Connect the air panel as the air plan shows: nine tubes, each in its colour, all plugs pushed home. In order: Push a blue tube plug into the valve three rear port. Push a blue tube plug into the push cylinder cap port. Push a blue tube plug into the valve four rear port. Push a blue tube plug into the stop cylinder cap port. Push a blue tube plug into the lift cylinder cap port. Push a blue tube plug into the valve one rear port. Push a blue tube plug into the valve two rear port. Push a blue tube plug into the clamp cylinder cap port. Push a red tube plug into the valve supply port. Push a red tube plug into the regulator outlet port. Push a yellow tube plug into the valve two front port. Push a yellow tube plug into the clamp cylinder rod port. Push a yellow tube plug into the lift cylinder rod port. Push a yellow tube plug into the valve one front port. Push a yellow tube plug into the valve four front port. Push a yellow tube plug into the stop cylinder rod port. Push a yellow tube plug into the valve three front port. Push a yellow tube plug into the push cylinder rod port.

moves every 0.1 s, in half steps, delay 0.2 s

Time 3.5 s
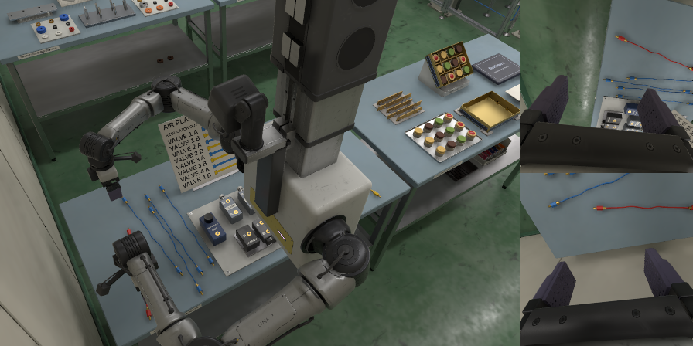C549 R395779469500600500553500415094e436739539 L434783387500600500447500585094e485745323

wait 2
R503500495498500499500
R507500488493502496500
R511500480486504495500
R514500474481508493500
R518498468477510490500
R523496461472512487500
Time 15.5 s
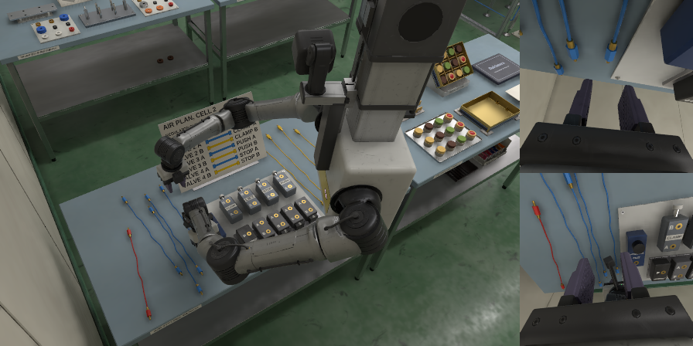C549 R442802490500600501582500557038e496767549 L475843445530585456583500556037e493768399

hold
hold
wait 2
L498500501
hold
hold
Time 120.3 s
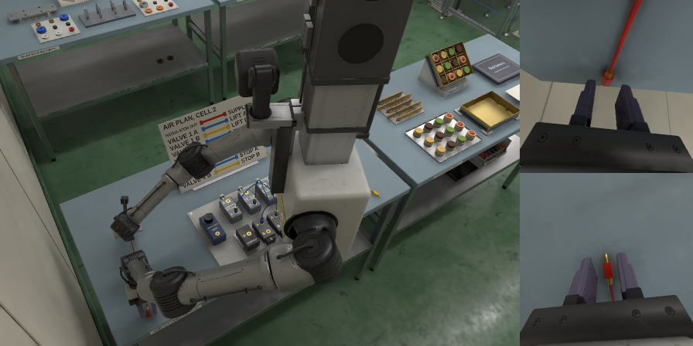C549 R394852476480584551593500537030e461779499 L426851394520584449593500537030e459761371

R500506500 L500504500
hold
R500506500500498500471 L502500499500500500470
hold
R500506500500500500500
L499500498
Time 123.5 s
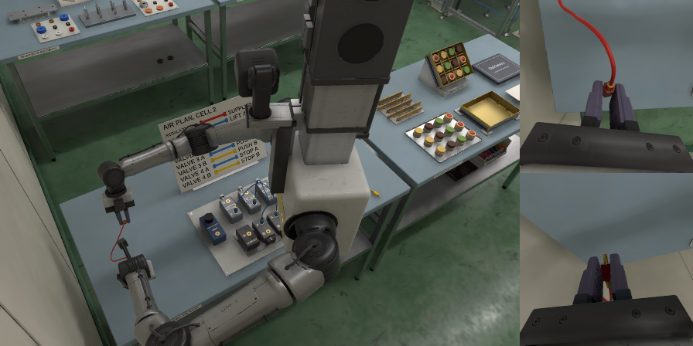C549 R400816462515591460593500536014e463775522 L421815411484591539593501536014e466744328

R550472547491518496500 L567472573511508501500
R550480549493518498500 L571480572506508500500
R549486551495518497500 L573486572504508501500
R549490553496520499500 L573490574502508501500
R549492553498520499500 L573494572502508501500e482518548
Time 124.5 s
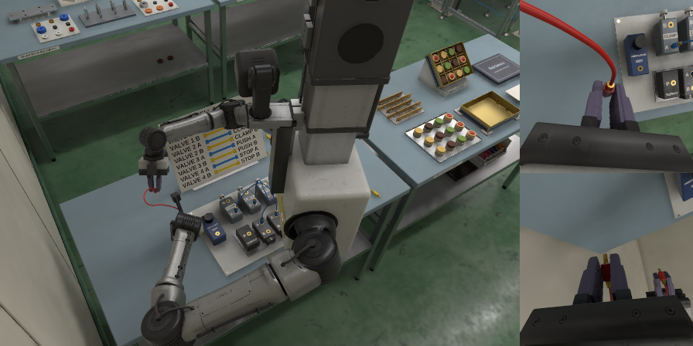C549 R426803487501584446600500502014e491774556 L457803449487584553597500524014e461750342

R513500517 L522500521500502500500
R503500505
L499500498
hold
hold
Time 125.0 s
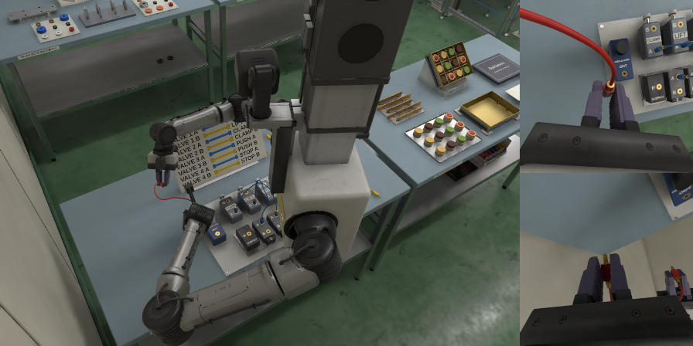C549 R430803492498584446600500496014e499771563 L464803456489584553598500521014e460754351

hold
B497499502
B489495509
B478489519
B467483529
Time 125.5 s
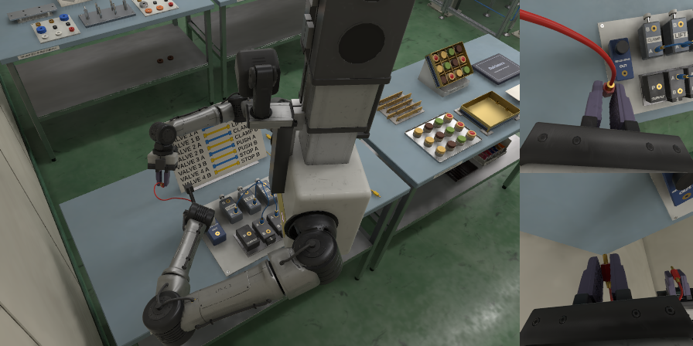C549 R430803492498584446600500496014e499771563 L465803455488584553598500522014e460754350

B457480536
B450478542
B445477546
R501500502500502500500 B442479548
B442481547
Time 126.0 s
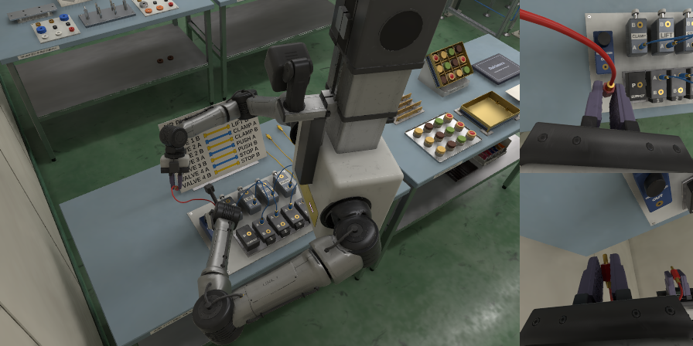C549 R445803488505584446600500509014e502771567 L483803457482584551594500534014e489754352

R502500499 B445484545
B451488540
B459491533
B470495524
B481498515
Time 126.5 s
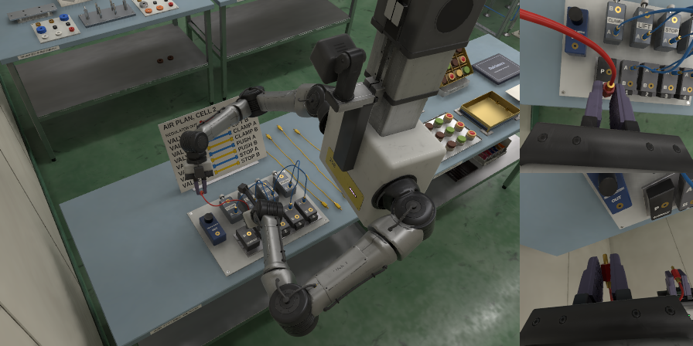C549 R467803484514584448597500525014e510771571 L510803459473584548587500549014e533754357

hold
hold
hold
hold
hold
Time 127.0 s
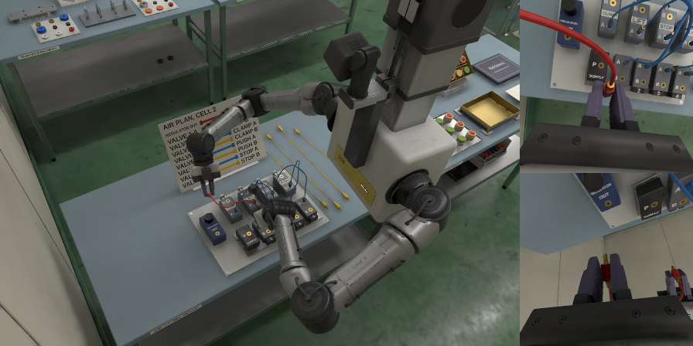C549 R471803482515584448596500529014e512771572 L515803459471584546585500553014e547754359

R500500500
hold
hold
R501504498500500500508 L500504500500500500508
R504524493498500499500 L495522505502500501500
R508546483496500499500 L489546513505500503500
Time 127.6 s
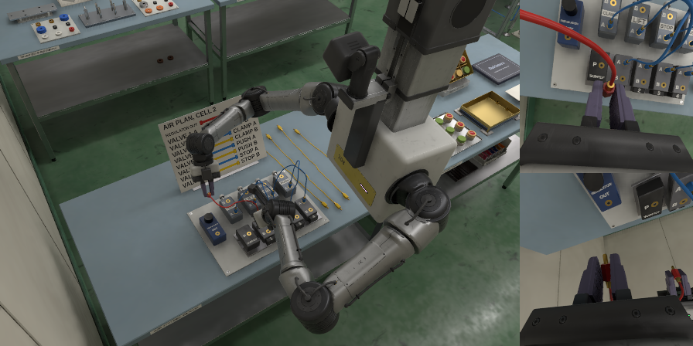C549 R471803482515584448596500529014e512771572 L516803459471584546585500553014e546754359

R514564476493500498500 L487564520505500505500
R515574471491500498500 L483574523505498505500
R517578471491498498500 L481576524507498504500
R517576471493498498500 L482574526507500504500
R516566473494500500500 L483566523505500505500e508540531
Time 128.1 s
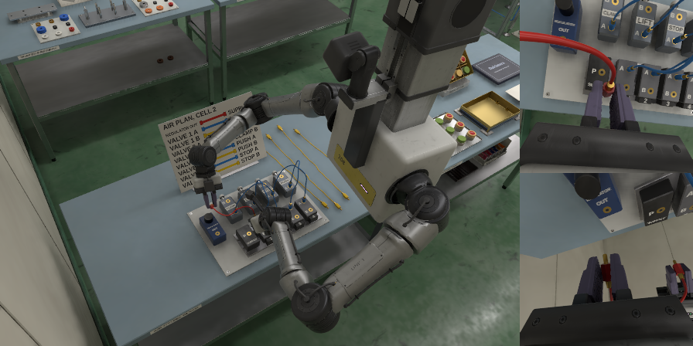C549 R474816477517581444596500529014e515778568 L513816463469581549585500553014e549764363

R513556478494500500500 L485556521505498505500e506532530
R512544482496500499500 L487544520505500503500e505526526
R509534485498502499500 L490534515502500501500e505522519
R504518493 L494518508e503512512
R501506498 Le502502501
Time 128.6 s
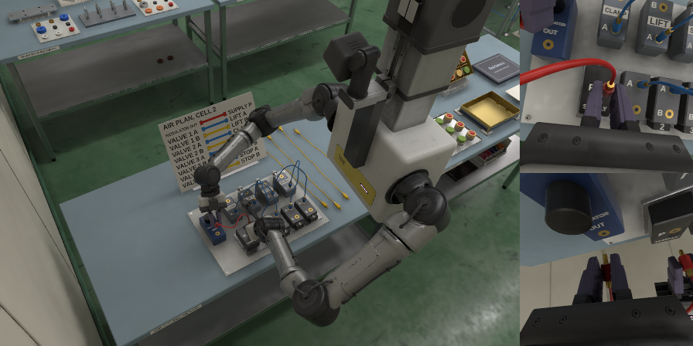C549 R478833470519577439595500530014e520787561 L508834469466577554585500553014e551774371

hold
hold
hold
hold
hold
R500508500498498501500 L499508498502500501500
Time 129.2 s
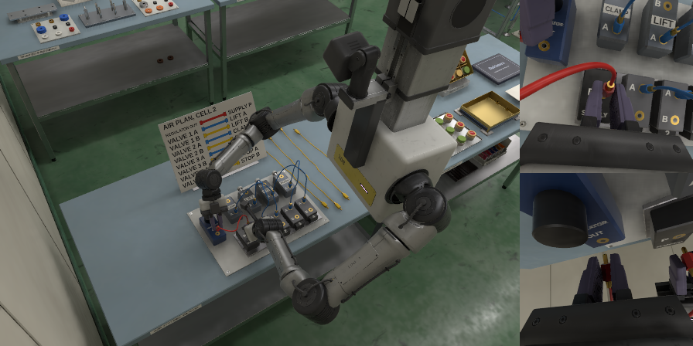C549 R479836469519577439596500529014e521788560 L508836470466577554585500553014e552776373

R500518500 L499516496
R502520499 L501518498
R500516500 L500516500
R498512501 L501514502
R500510500 L500510500
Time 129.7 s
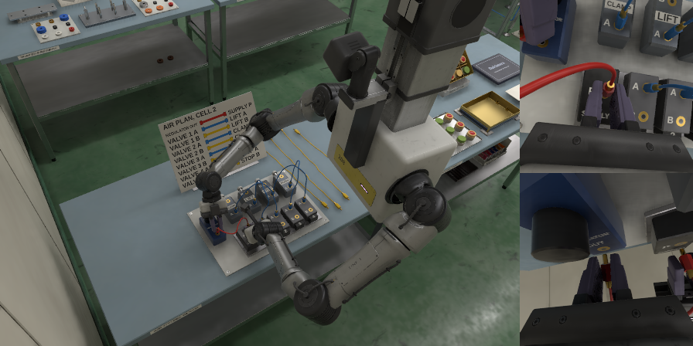C549 R479839469519576438595500530014e521789559 L507839470465576555585500553014e553777373

R499506504502500499500 L503506495498500499500
R498504507504500501500 L504502493495500497500
R496500509514500505500 L506502490488500493500
R497500511522500506500 L506502490480500489500
R497500511527500507500 L506500490476500486500
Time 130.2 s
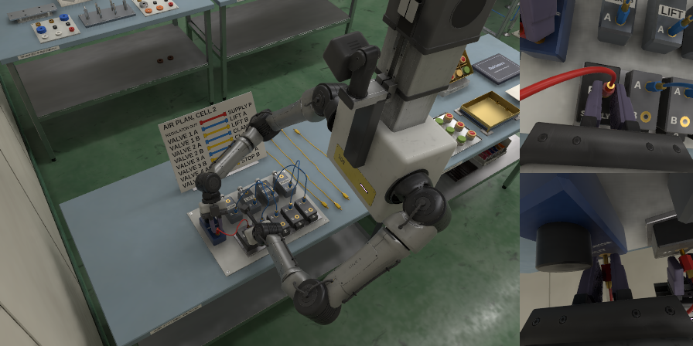C549 R478841470519578440595500530015e521790559 L508841469466578553585500553015e553778373

R497500511527500509500 L504500493473500484500
R498500509530500511500 L505500495474500482500e462464529
R500500506529500509500 L503498495474500482500
R499498502529500509500 L503496497473500484500
R499498502527500509500 L502496499476500486500
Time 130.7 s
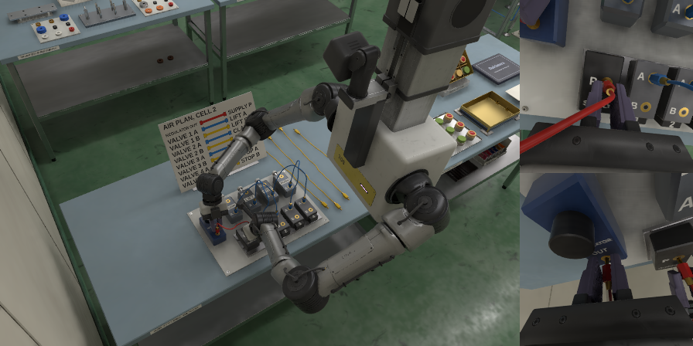C549 R478840472511593464595500530015e516787557 L509840467480593532585500553015e543768380

R499498502516500506500 L500498500485500491500
R501500502
hold
hold
hold
hold
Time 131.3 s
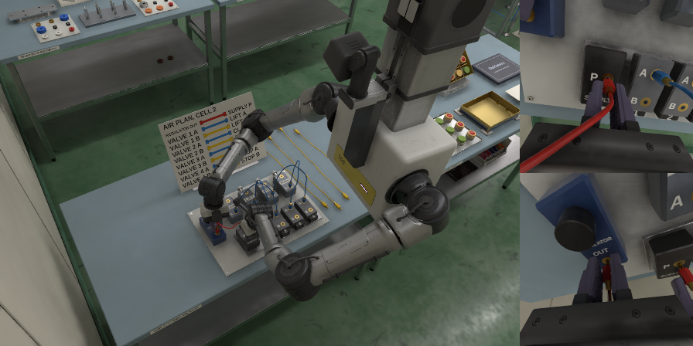C549 R477840472507597476595501530014e514786554 L509840467486597521585501553014e539766385

L500502500
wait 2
R500486500
R500472500499500498500
R498474501486500495500
R499484502477500492500
R501494504482500494500
R500498500
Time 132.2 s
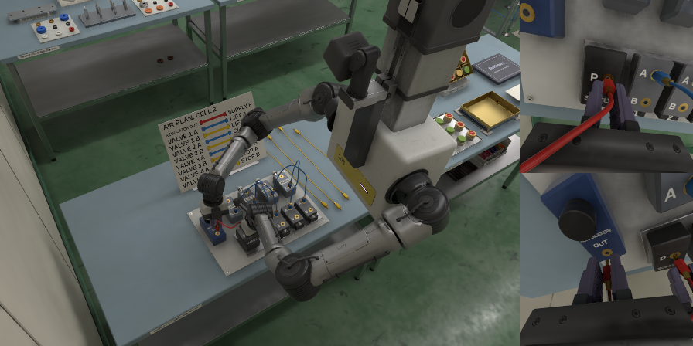C549 R477836472509596472595500530014e513785556 L509840467486597521585500553014e539766385

hold
hold
R502510499509502502500
R501520498513502503500
R501520496509500502500
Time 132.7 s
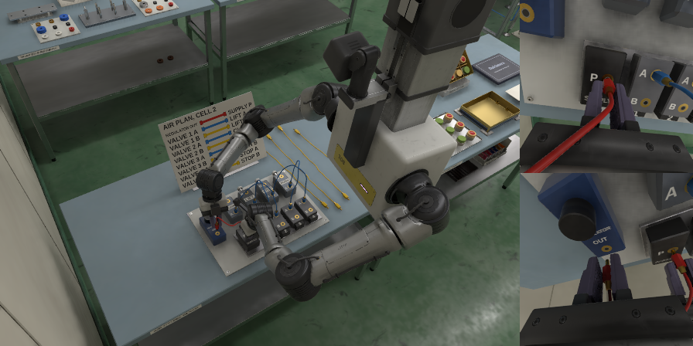C549 R477835473511593465595500530014e515785558 L509840467486597521585500553014e539766385

R500516500504500501500
R501514502
R500512500
R500508500507500502500
R500504500514500505500
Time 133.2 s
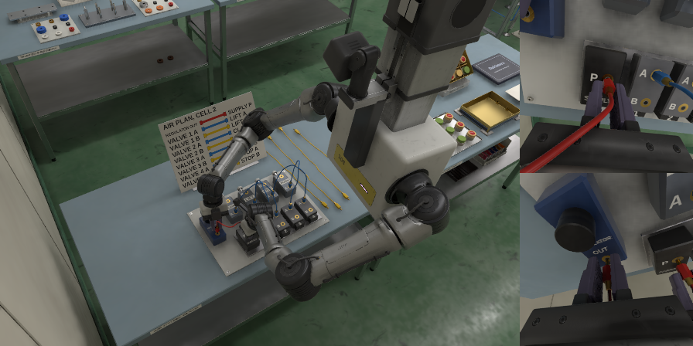C549 R477840473509595471596500529014e514786556 L509840467486597521585500553014e539766385

hold
hold
hold
R500502500502500501490 L499500498500500500490
L499502498
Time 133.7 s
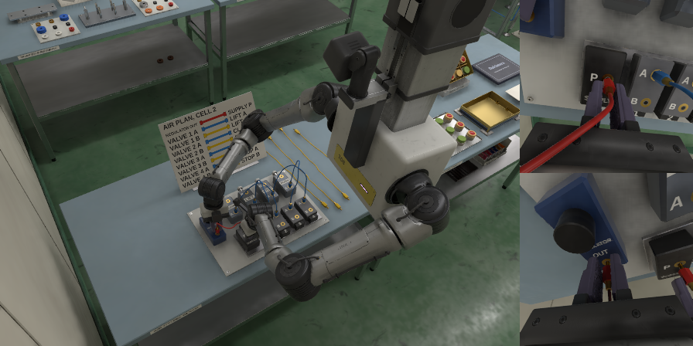C549 R477841472507597477596500530014e514787554 L509840467486597521585500553014e539766385

R500502500502500501500
L500504500
R500504500 L500504500
R500506500 L500506500
R500508500505500503500 L500508500495500497500
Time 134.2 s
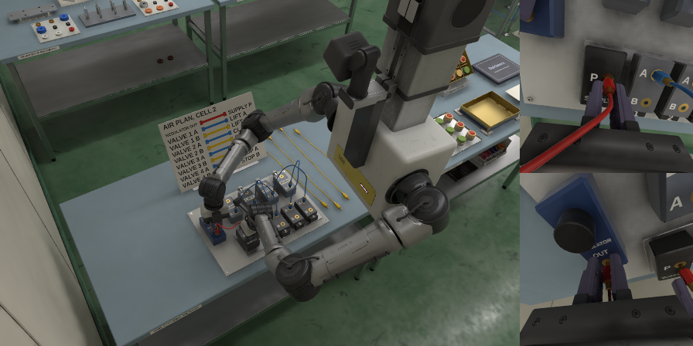C549 R477841473507597478596500530014e513787554 L509840467486597521585500553014e540766385

R500510500507500502500 L500508500493500496500
R500512500498500501500 L499512498502500501500
R501514502489500497500 L501512498510500508500
R500516500498502501500 L499512498501500502500
R501516498511502503500 L498514501490500492500
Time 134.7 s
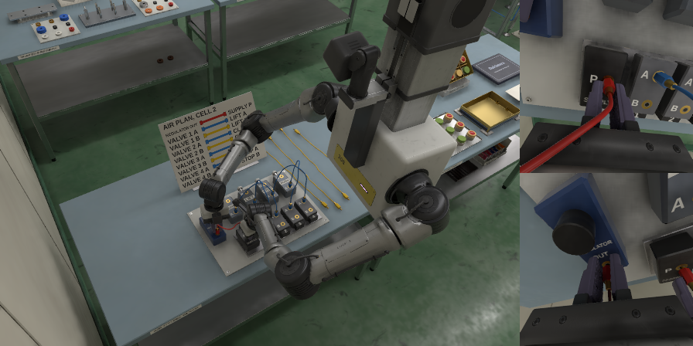C549 R477842472506598479595500530014e514787553 L509842467487597520585500553014e540767386

R500516500505500503500 L500516500495500497500
R500514500493500498500 L501516498505500505500
R500512500496500499500
R500512500502500501500 L499510498498500499500
R500512500505500503500
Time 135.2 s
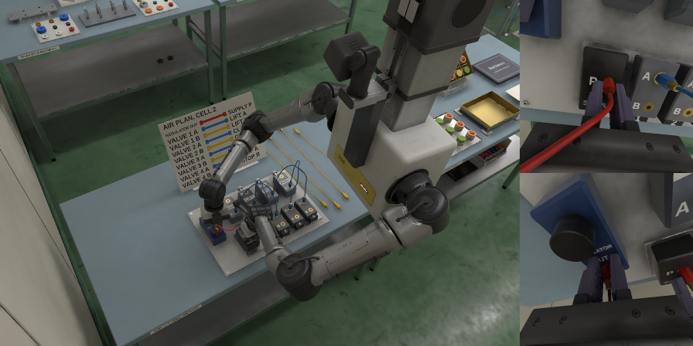C549 R478843472507597476596500529014e514787553 L509843467486596523585500553014e541768385

hold
hold
R500504500 L499502498
R500498500 L499498498
R500496500 L499496498e493490504
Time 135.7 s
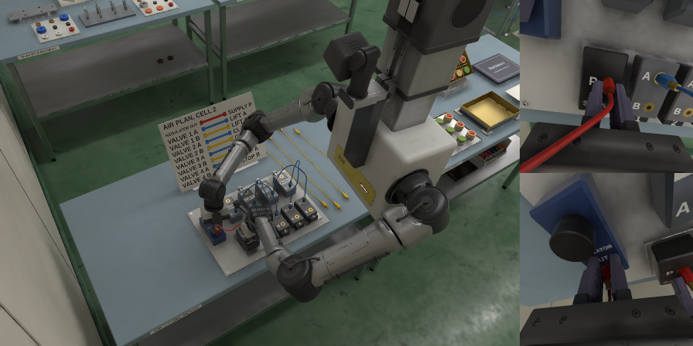C549 R478843472507597477595500530014e514787553 L509843467486596522585500553014e541768385

hold
hold
R500502500 L499502498
R500506500 L499506498
hold
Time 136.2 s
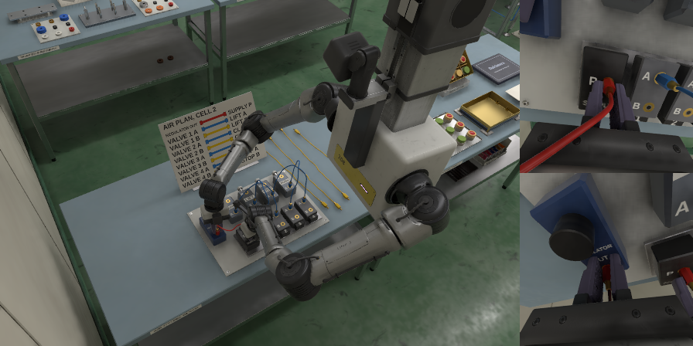C549 R478843472506597478596501530014e514787553 L509843467486597522585500553014e540767386

hold
R500504500 L499504498
R500500500502500499510 L499500498498500499510
hold
hold
hold
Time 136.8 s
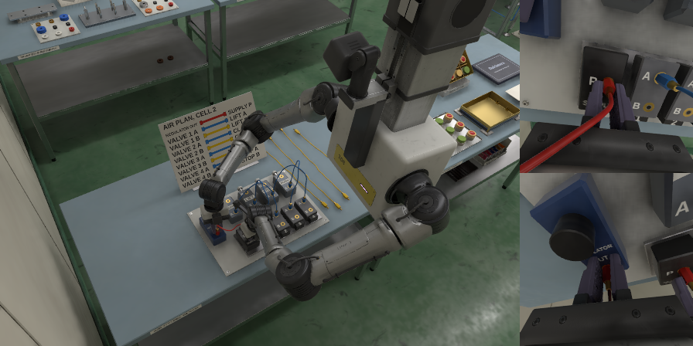C549 R478843472507597478595500530014e514787553 L509843467487597522585500553014e540767386

hold
hold
R499496502 L502496499
R496476516 L508476490
R489452530 L513452478
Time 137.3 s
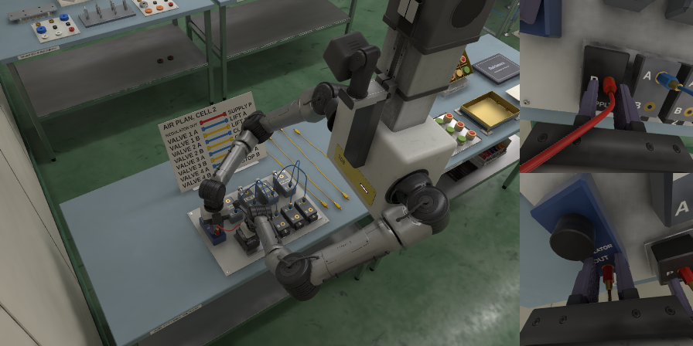C549 R478843472507597479595500530024e514787553 L509843467487597521585500553024e540767386

R480434543502500501500 L514434476498500499500
R474424550505502503514 L514426476495500497514
R471420553507500502500 L511420480493500496500e483444476
R471418553508500500500 L512418482492500494500
R472416549508500500500 L509416485492500494500
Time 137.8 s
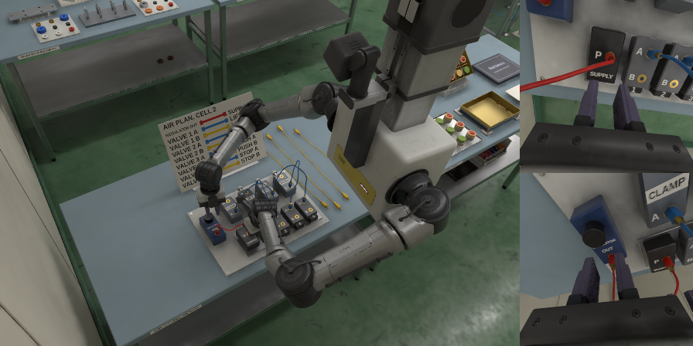C549 R473827483505598481596501529024e511780561 L513827461488597519585500553024e539759378

R474412544506500500500 L508414490493500496500
R475410540506500500500 L506412492493500496500
R478408533507498502500 L506410490495498495500
R485414506507488502500 L513412478494492493500e495440481
R492424477507478502500 L521422463494486493500e502442470
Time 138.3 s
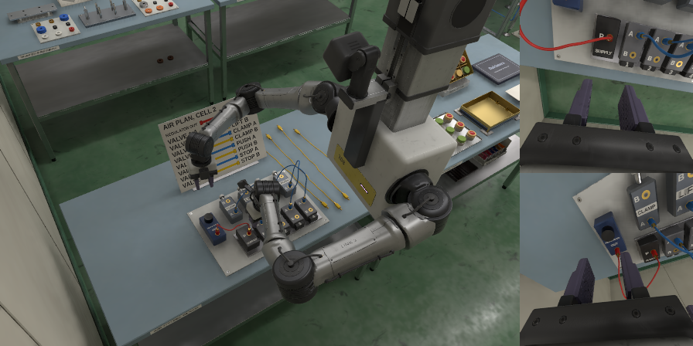C549 R466803495504599488596500529038e507766570 L515803458492599512585501553038e534744374

R499442449505472503500 L524442452495480495500
R505462432505468503500e455486446 L527464447495476495500
R510476427505464503500e452472444 L529476447497474495500
R509482425503464503500e452464444 L529482447497474495500
R510488421503466503500e457474439 L529488447497474495500
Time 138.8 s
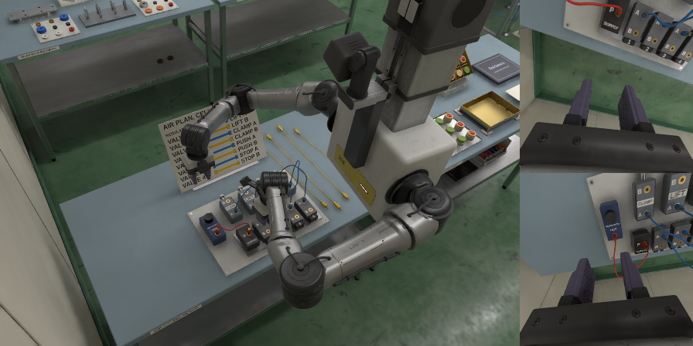C549 R465786485503600494586501551038e497760562 L521786446495600506574500567038e536731365

R510490421503466503500e465490431 L530492449497474497500
R512492420502464501500e467484430 L529494447497474497500
R514494420502464501500e469480430 L527494447497474497500
R512496420503466503500e476490424 L528496449497474497500
R512498422503468503500e479486427 L528498451497476497500
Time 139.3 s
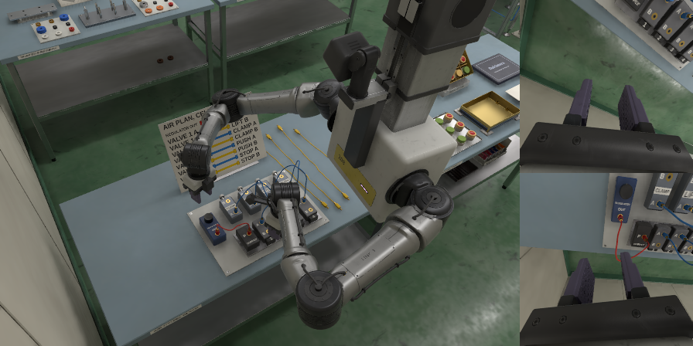C549 R468783463502600498563501577038e486754544 L529783432497600503555499584038e545728352

R511500433502472501500e482478439 L524500456497480497500
R507498448502476501500e487480452 L518500466499482498500
R504498470500486500500 L510500483499490498500
R503500489
L501500502
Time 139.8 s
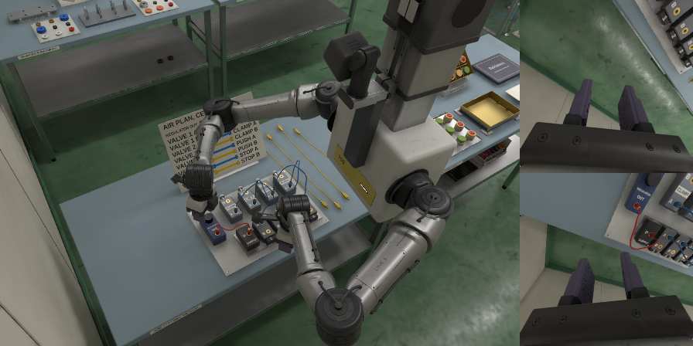C549 R471783445500600501540499591038e480749526 L536783420499600501537499593038e554728341

hold
hold
hold
B498499498
B491498491
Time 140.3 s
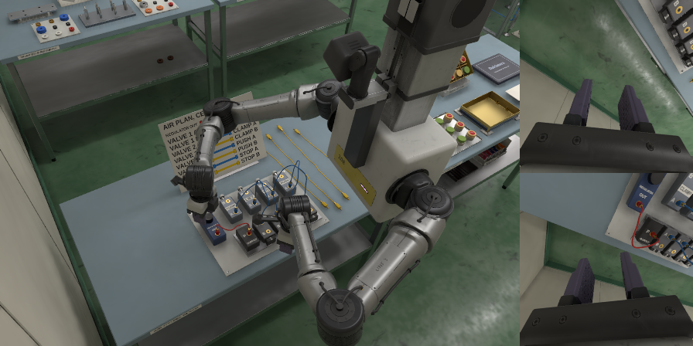C549 R471783445500600500540500592038e480749525 L536783420500600500537500593038e555727341

B480498481
B468496471
B459493463
B451491455
B445488449
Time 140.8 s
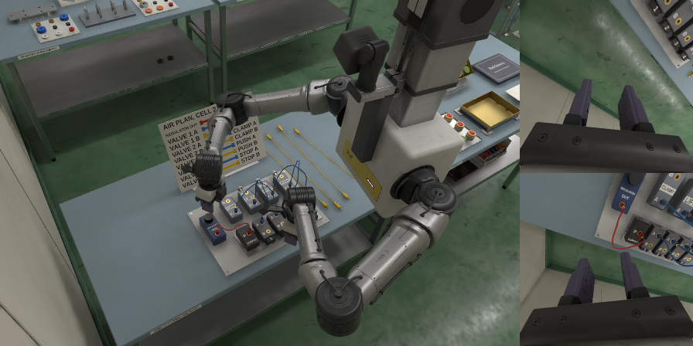C549 R478783459500600500546500589038e490749535 L541783430500600500543500590038e555727348

B440485445
B438482443
B438478442
B440476443
B444475445
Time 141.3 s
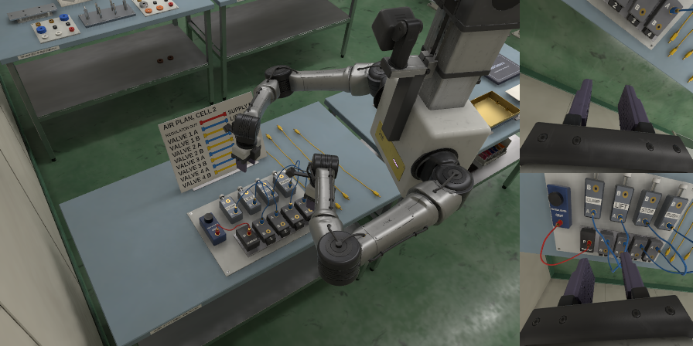C549 R506783504501600500563500577038e532749574 L562783463500600500561500579038e559727378

B451475449
L498500499 B458476455
B465479463
B473483471
B483488480
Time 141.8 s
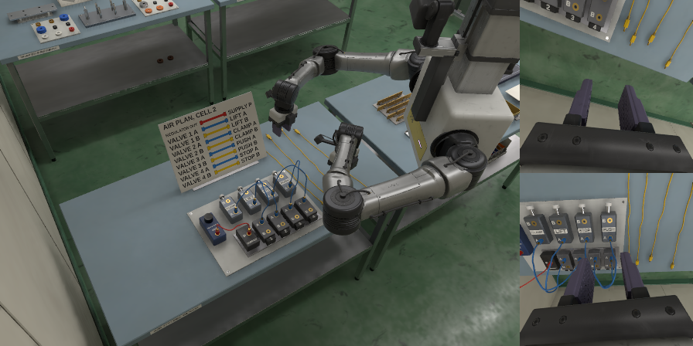C549 R538783547500600500577500564038e579749611 L585783495500600501575500566038e565728413

B492494490
hold
hold
hold
hold
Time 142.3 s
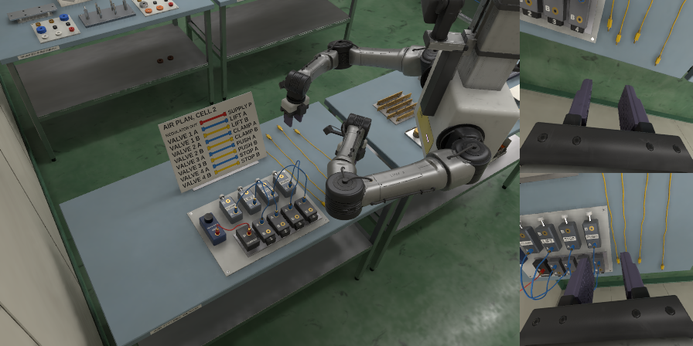C549 R547783557500600500580500560038e595749622 L591783503500600500578500562038e568728425

hold
hold
L496528507492500494500
L493558514484500488500
L491578521481500484500
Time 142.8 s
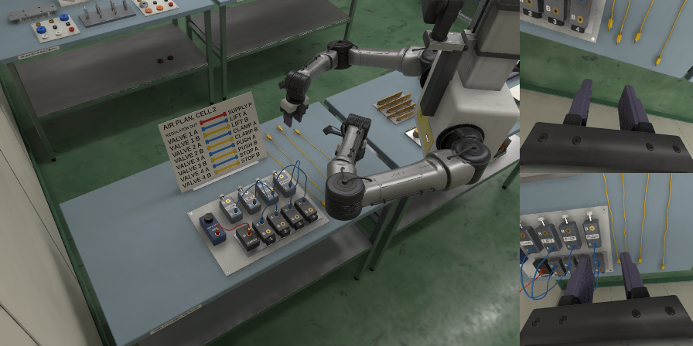C549 R546783556501600500580500560038e594749621 L591783503501600500578500562038e568728425

L489588520479500483500
L491592519477500483500
L491594519477502483500
L493594519479502485500
L491596515480500487500e509550558
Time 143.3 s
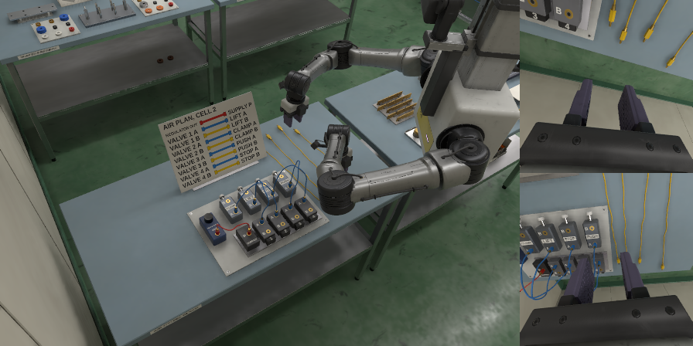C549 R547783557501600500580499560038e594749621 L588807508516597480578500562038e567740438

L493594512482500486500
L495590512484500488500
L498582507487500489500
L499570504490500492500
L499556502493500496500
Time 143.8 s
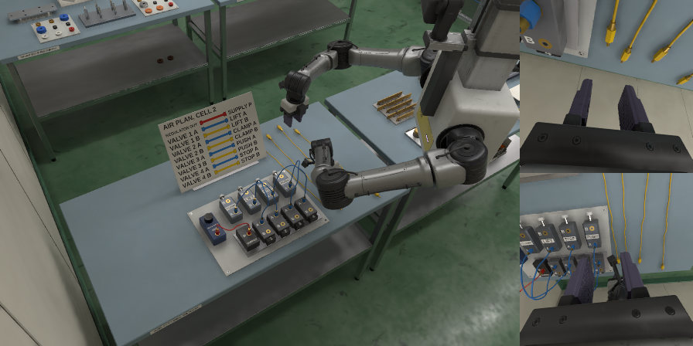C549 R547783557501600500580499560038e594749621 L586832512529588463579500562038e570756454

L498542501495500497500
L500522500
hold
L500500500
hold
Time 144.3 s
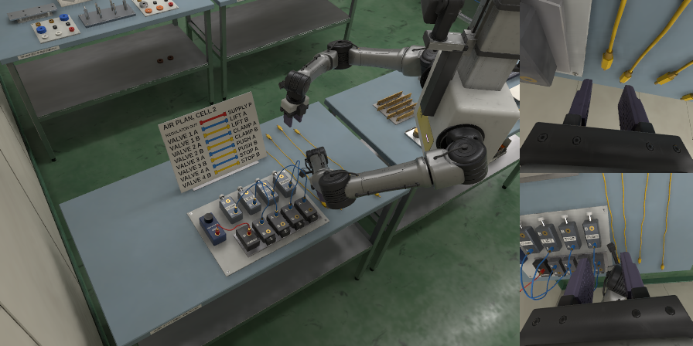C549 R547783557501600500580499560038e594749621 L586844513533585458578500562038e575765461

L498504501500500500492
L496518499
L495532497500502500500
L497540497
L497540497e510516514
L498532499
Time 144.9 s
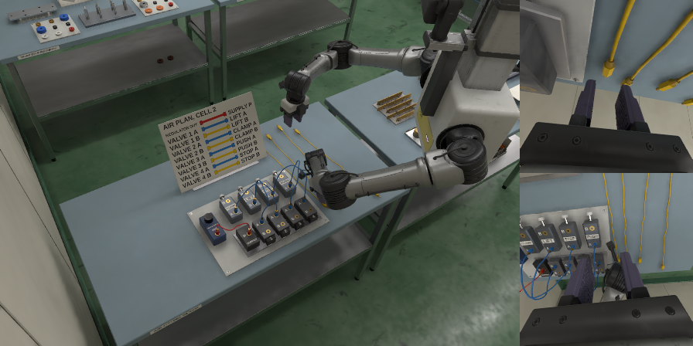C549 R547783557501600500580500560038e594749621 L585848512533585458579500562030e576767462

L498522501
L498512501
L500510500500500500470
hold
hold
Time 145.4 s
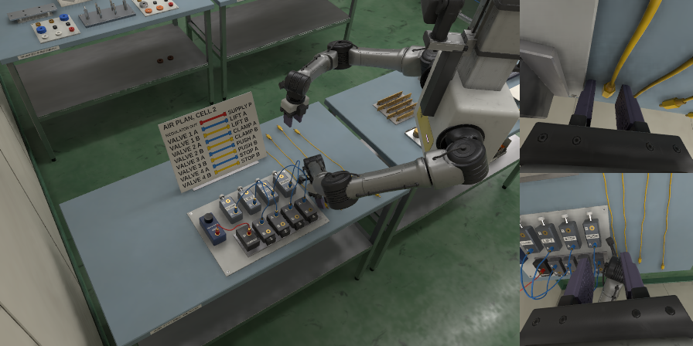C549 R547783556501600500580500560038e594749621 L585854512533585458579500561030e578770464

hold
L500510500
hold
hold
hold
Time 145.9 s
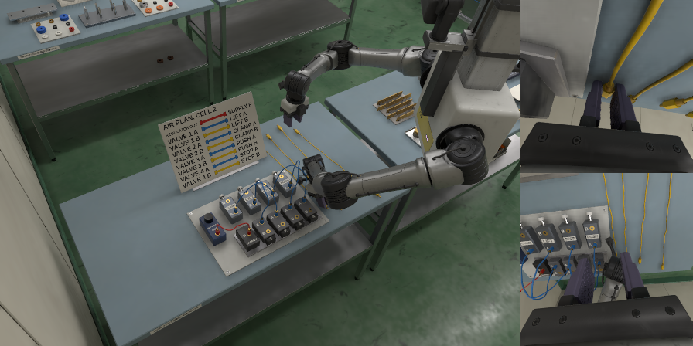C549 R546783556500600500580500560038e594749621 L584854512533584458579500561014e578770464

hold
hold
R498512507503500503500 L519504476
R493528514508500506500 L533500454
R491546519512500507500 L543498435500500500500
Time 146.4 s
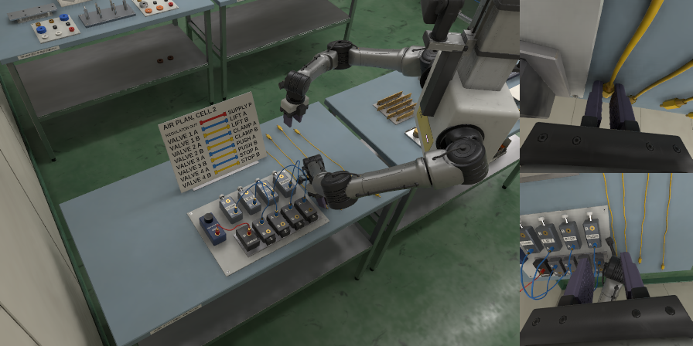C549 R546783557500600500580500560038e594749621 L585854512532585458579500561014e578770464

R484558527515500510500 L540496433
R480564534518500514500 L537496438
R480566534518500514500 L536498443e499490449
R482568532518500514500 L535500445
R482568532518500514500 L530498449
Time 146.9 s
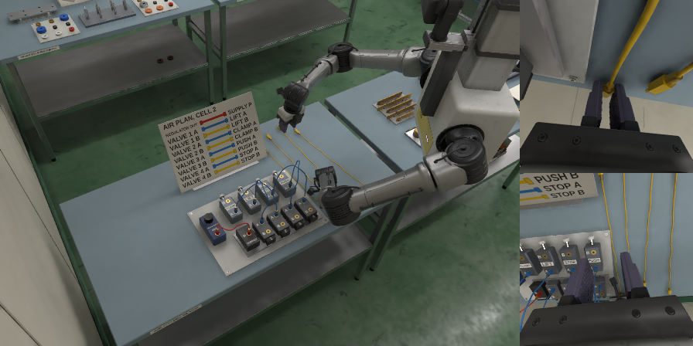C549 R542797564491599514580499560038e596753622 L595854495532585458579500561014e577769448

R485568529516500514500 L529500455
R486570524516500512500 L526500458
R487572522516500512500 L522500465
R488570518514500513500 L519500470
R491572515513500511500 L516500475
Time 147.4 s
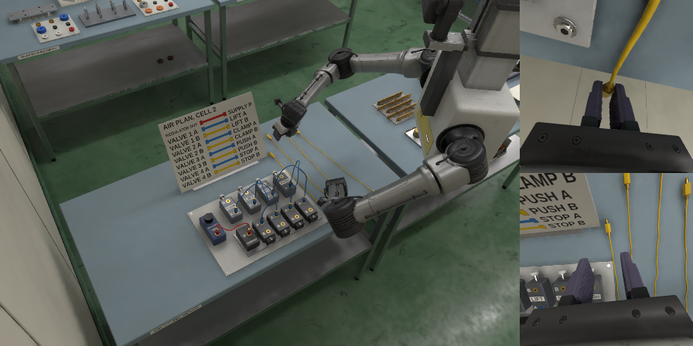C549 R538817572479593529580499559038e598759621 L604853482532585458579500561014e578767436

R493574512513500509500 L513500480
R494572510510500508500 L509500485
R496566507508500508500 L506500490
R497554505508500506500 L503500495
R500542500505500505500
